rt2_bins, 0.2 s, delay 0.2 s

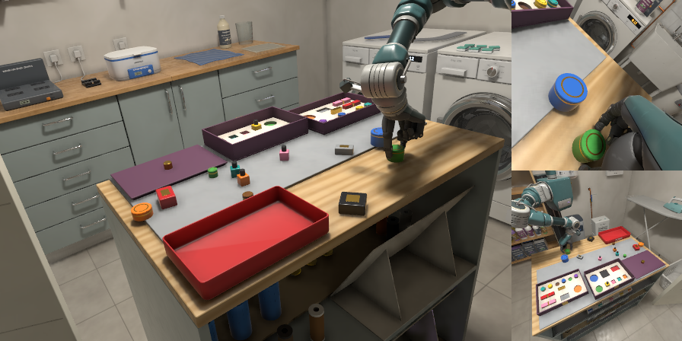R 337 -215 30, 0 0 -100, -28 -96 0, 32, tips 15 15 124, 15 80 125, 6 43 74, -10 40 66, -21 39 60. Base. Camera 159 695 449, 49 -75 -45, -86 -50 -10

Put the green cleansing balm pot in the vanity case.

0 128 128 128 128 128 128 178 128 131 128 128 126 128 128 128 128 128 128 128 128 128 128 128 128 128
